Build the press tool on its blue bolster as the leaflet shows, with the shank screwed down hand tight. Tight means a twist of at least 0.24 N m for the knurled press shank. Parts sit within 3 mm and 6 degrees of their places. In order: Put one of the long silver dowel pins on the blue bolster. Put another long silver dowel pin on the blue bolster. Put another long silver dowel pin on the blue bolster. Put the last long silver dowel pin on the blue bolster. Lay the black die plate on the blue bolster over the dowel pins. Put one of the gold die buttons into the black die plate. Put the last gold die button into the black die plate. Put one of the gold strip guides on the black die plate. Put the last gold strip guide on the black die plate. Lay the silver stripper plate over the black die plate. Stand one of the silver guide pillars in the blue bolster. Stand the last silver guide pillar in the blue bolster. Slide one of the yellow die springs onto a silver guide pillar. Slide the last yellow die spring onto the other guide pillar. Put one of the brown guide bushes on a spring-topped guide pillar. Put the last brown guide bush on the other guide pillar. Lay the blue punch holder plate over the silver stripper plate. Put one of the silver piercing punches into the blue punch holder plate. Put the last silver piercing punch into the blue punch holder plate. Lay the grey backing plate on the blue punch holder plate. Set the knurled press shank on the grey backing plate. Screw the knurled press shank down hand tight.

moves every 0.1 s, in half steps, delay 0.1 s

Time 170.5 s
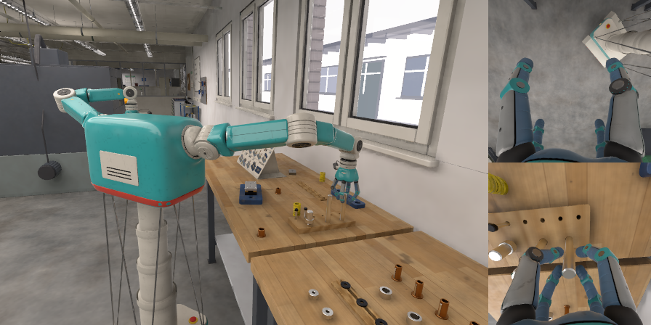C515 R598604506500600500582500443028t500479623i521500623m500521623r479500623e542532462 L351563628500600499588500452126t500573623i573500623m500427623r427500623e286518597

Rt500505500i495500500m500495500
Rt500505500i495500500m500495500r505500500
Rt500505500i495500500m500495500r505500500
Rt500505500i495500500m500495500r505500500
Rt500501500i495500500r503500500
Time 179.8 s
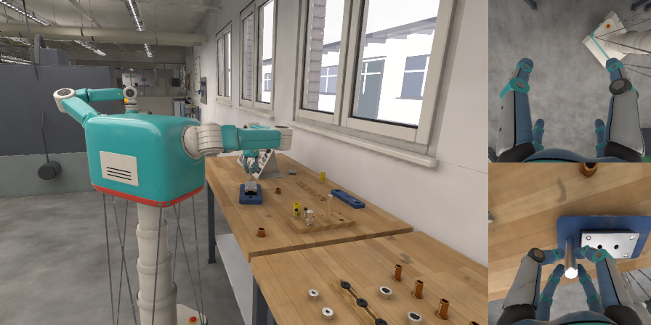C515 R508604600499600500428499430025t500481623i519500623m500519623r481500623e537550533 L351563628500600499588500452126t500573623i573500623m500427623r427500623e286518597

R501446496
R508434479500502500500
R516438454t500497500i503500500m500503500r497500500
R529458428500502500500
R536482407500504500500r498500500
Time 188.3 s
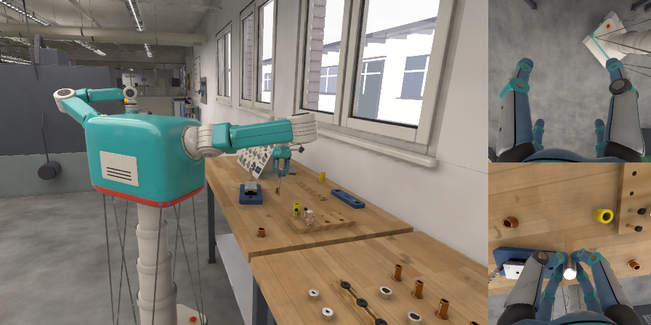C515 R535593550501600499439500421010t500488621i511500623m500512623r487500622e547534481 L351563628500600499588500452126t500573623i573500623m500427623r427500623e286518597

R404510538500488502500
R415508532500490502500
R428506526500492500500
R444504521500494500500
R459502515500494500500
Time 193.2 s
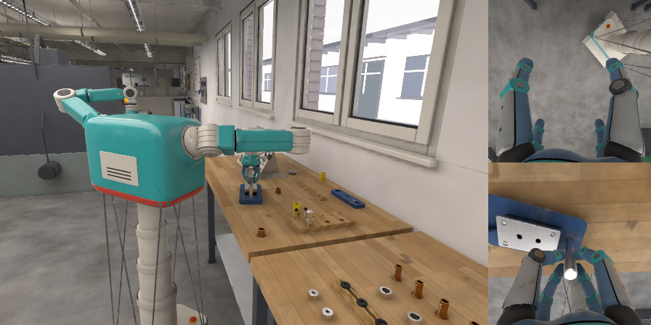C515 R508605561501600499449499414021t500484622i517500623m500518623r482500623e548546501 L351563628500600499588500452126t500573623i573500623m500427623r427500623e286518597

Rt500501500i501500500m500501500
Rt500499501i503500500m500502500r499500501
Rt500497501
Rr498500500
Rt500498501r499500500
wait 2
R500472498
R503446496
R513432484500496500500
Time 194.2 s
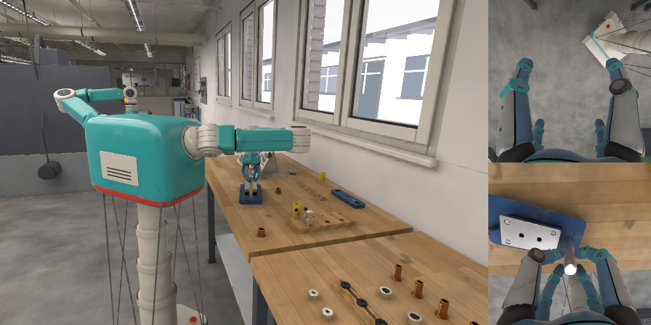C515 R508599560501600499449499414024t500481623i519500623m500519623r481500623e548543500 L351563628500600499588500452126t500573623i573500623m500427623r427500623e286518597

R526436466500492502500t500495500i505500500m500505500r495500500
R549464441500490502500t500489500i511500500m500511500r489500500e499456415
R566494424500488500500e490454393
R571510417500486500500e481458385
R571510417500486500500
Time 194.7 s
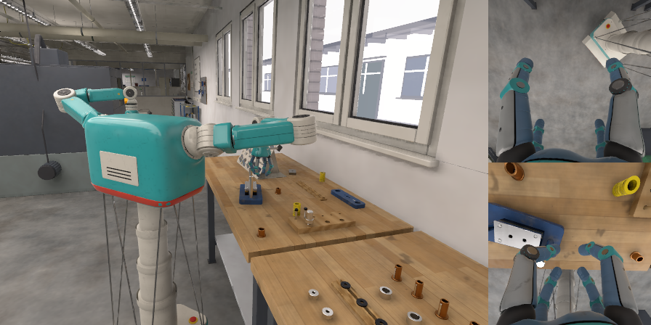C515 R522593545500600499458499409044t500471623i528500623m500528623r472500623e546532477 L351563628500600499588500452126t500573623i573500623m500427623r427500623e286518597

R573510417498486500500
R573510417498484500500
R571508417500484500500
R572508415500486498500
R570510415500486498500
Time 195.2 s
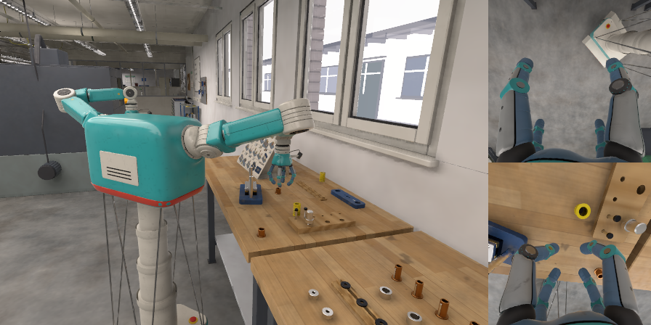C515 R542596522501600499470499404046t500470623i530500623m500530623r470500623e534518455 L351563628500600499588500452126t500573623i573500623m500427623r427500623e286518597

R568510414498486500500
R566510412498484500500e461472467
R560510409500484500500e464478471
R557508406500484500500
R555508404500486498500
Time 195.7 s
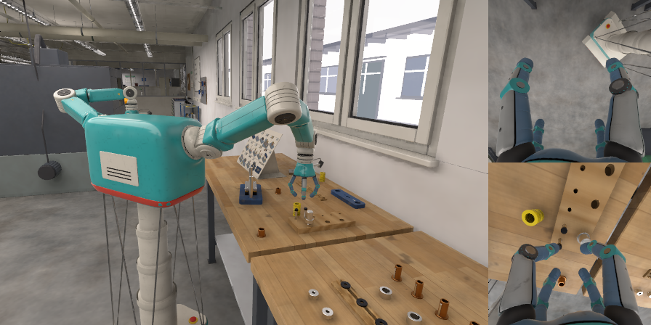C515 R560599498502600498484499401046t500470623i530500623m500530623r470500623e524510446 L351563628500600499588500452126t500573623i573500623m500427623r427500623e286518597

R551510403500486498500
R545510402498484500500
R544510400498484500500
R542510398500486500500
R538510397500486500500
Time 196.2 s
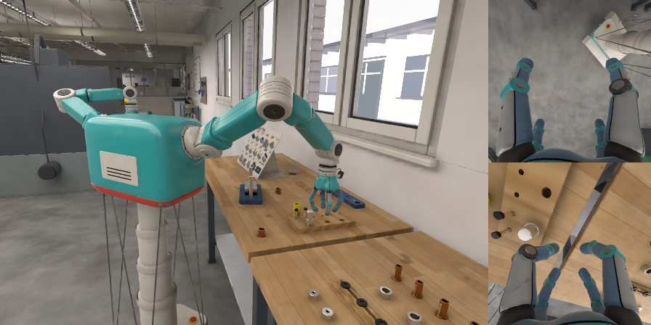C515 R573603471503600498497498400046t500470623i530500623m500530623r470500623e519508443 L351563628500600499588500452126t500573623i573500623m500427623r427500623e286518597

R536510399498484498500
R538510397498484498500e502518488
R538508399500484500500
R535510403500486500500
R533508406498486500500
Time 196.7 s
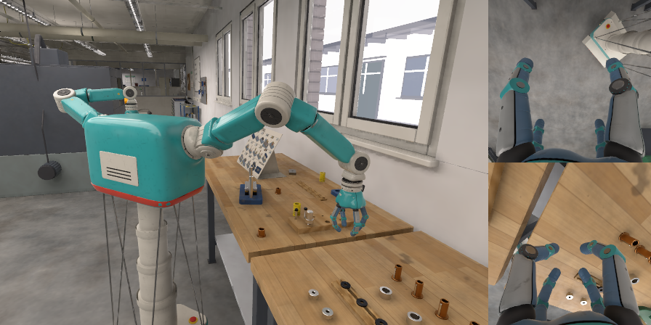C515 R584606440504600498512498401046t500470623i530500623m500530623r470500623e521513441 L351563628500600499588500452126t500573623i573500623m500427623r427500623e286518597

R528506422498488500500
R523504435498490500500
R518504452500492498500
R514502468500494498500
R507500483
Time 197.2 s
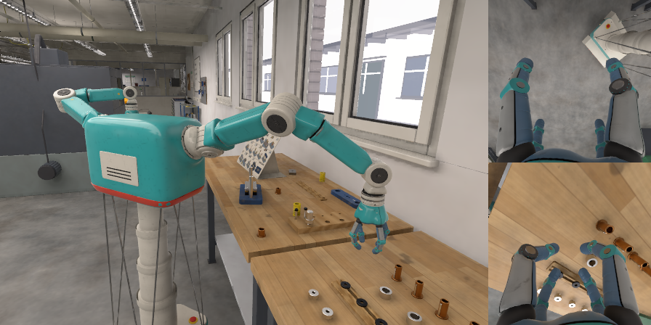C515 R590608427504600498519497402046t500470623i530500623m500530623r470500623e526518442 L351563628500600499588500452126t500573623i573500623m500427623r427500623e286518597

hold
hold
hold
B503500506
B508500516
B514500529
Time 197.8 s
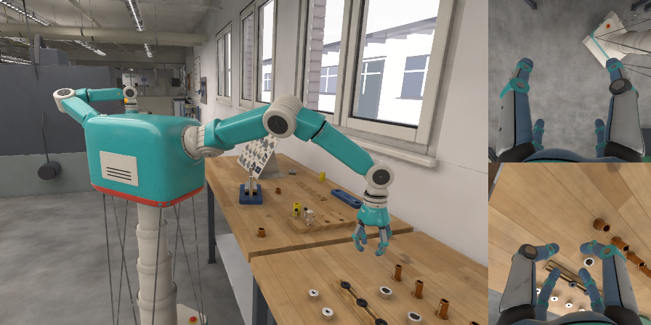C515 R592608430505600498521497402046t500470623i530500623m500530623r470500623e528519446 L350563628500600500589500454126t500573623i573500623m500427623r427500623e285518597

R503498507 L499500504 B520500540
R501498504 B525501551
R501498504 B529501561
B533502568
L500500502 B536503575
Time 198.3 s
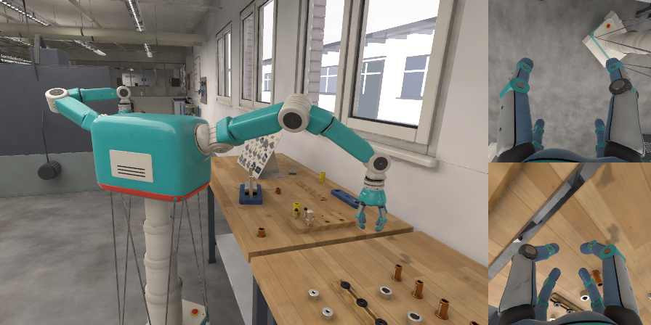C515 R608608472505600499536497407046t500470623i530500623m500530623r470500623e544519482 L338563629500600500595500468126t500573623i573500623m500427623r427500623e278518587

R499498504 B539503580
B540505581
L498498500 B541506580
B540506575
L500498500 B539507566
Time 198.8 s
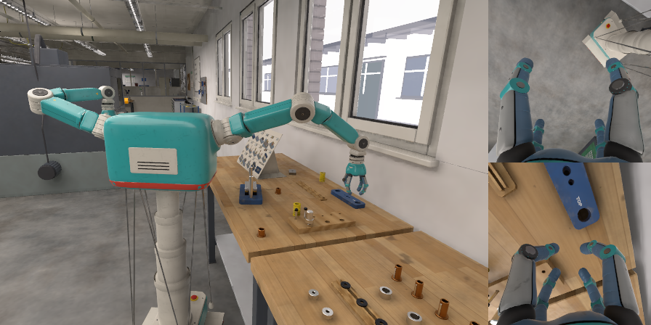C515 R621608556505600500562497422046t500470623i530500623m500530623r470500623e557519548 L316563624500600500600500498126t500573623i573500623m500427623r427500623e272518564

B536508556
B532509544
R501498496 B529510536
B524511527
R500496498 L500498500 B518512517
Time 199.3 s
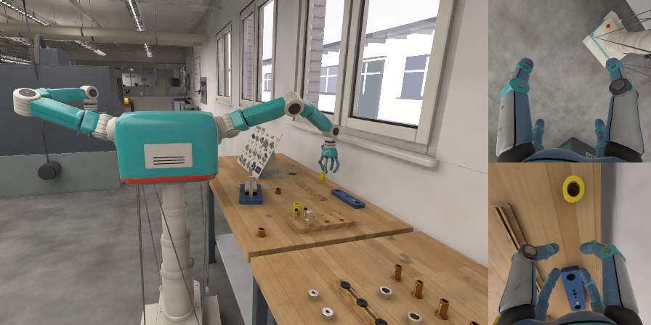C515 R612608631505600501581497441046t500470623i530500623m500530623r470500623e554519599 L300563616500600500597500525126t500573623i573500623m500427623r427500623e272518549

R501496494500500500500 L502498500 B512513506
L502496498 B506513495
hold
hold
hold
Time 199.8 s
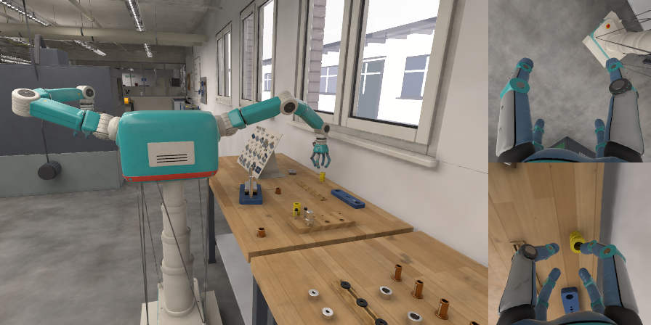C515 R610608637505600501582497443046t500470623i530500623m500530623r470500623e552519604 L298563618500600500597500526126t500573623i573500623m500427623r427500623e272518550

hold
hold
hold
hold
R511496498500510500500 B500500500
